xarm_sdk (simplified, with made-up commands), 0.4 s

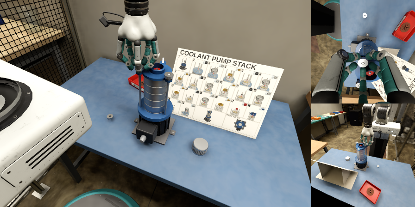R 425 -41 315, 0 0 -100, 76 -65 0, 32, tips 0 -25 146, 23 -8 146, 14 19 146, -14 19 146, -23 -8 146. Base. Camera 34 -304 584, 66 33 -68, 48 -88 3
arm.set_servo_cartesian([425.5, -41.1, 315.0, 179.8, 0.0, 49.4])
arm.set_gripper_position(175)
arm.move_thumb(0.0, -24.8, 146.4)
arm.move_index(23.4, -7.6, 146.4)
arm.move_middle(14.2, 19.1, 146.0)
arm.move_ring(-14.3, 19.4, 146.3)
arm.move_little(-23.0, -7.6, 146.4)
base.move(0.0, 0.0, 0.0)

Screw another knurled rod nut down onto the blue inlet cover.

arm.set_servo_cartesian([425.0, -41.4, 315.0, 179.9, 0.1, 98.5])
arm.move_index(22.9, -7.4, 145.8)
arm.move_middle(13.7, 19.2, 145.9)
arm.move_ring(-13.6, 18.6, 146.2)
arm.move_little(-22.6, -7.9, 146.1)
base.move(-0.1, -0.2, 0.0)
